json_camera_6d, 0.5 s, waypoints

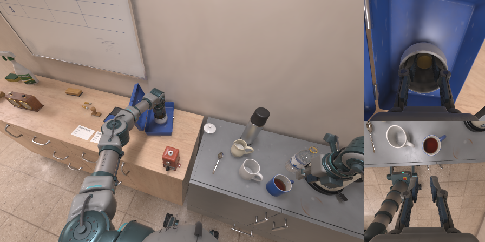R 411 185 548, 5 50 86, 95 25 -20, 23. L -136 -31 1066, -2 47 88, 99 -9 7, 30. Base. Head 18 52. Camera 870, 0 -61 -79
{"right": {"position": [0.411, 0.185, 0.548], "rotation": [0.315, -0.828, 0.465, 0.948, 0.250, -0.197], "gripper": 0.023}, "left": {"position": [-0.136, -0.031, 1.066], "rotation": [-0.109, -0.880, 0.461, 0.994, -0.087, 0.070], "gripper": 0.030}, "base": [0.000, 0.000, 0.000], "head": [0.316, 0.907]}

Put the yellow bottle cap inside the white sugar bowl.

{"right": {"position": [0.411, 0.185, 0.547], "rotation": [0.308, -0.834, 0.459, 0.950, 0.243, -0.195], "gripper": 0.023}, "left": {"position": [-0.137, -0.030, 1.069], "rotation": [-0.102, -0.876, 0.472, 0.995, -0.082, 0.063], "gripper": 0.024}, "base": [0.000, 0.000, 0.000], "head": [0.315, 0.907]}
